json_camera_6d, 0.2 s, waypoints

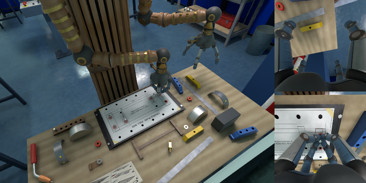R 153 -5 1002, 6 66 75, 95 18 -24, 6, tips 0 -13 178, 13 0 178, 0 13 178, -13 0 179. L 432 -232 1021, 6 66 75, -85 -35 39, 195, tips 0 110 179, 110 0 179, 0 -110 179, -110 0 179. Base. Camera 813, -6 -66 -75
{"right": {"position": [0.153, -0.005, 1.002], "rotation": [0.292, -0.729, 0.619, 0.954, 0.181, -0.238], "gripper": 0.006, "thumb": [0.000, -0.013, 0.178], "index": [0.013, 0.000, 0.178], "middle": [0.000, 0.013, 0.178], "ring": [-0.013, 0.000, 0.179]}, "left": {"position": [0.432, -0.232, 1.021], "rotation": [-0.519, 0.662, -0.541, -0.852, -0.354, 0.385], "gripper": 0.195, "thumb": [0.000, 0.110, 0.179], "index": [0.110, 0.000, 0.179], "middle": [0.000, -0.110, 0.179], "ring": [-0.110, 0.000, 0.179]}, "base": [0.000, 0.000, 0.000]}

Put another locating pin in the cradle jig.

{"right": {"position": [0.153, -0.001, 1.006], "rotation": [0.292, -0.729, 0.619, 0.954, 0.180, -0.238], "gripper": 0.000, "thumb": [0.000, -0.004, 0.173], "index": [-0.001, 0.001, 0.170], "middle": [0.000, 0.000, 0.170], "ring": [0.002, 0.001, 0.170]}, "left": {"position": [0.432, -0.232, 1.021], "rotation": [-0.519, 0.663, -0.540, -0.852, -0.354, 0.385], "gripper": 0.195, "thumb": [0.000, 0.110, 0.179], "index": [0.110, 0.000, 0.179], "middle": [0.000, -0.110, 0.179], "ring": [-0.110, 0.000, 0.179]}, "base": [0.000, 0.000, 0.000]}
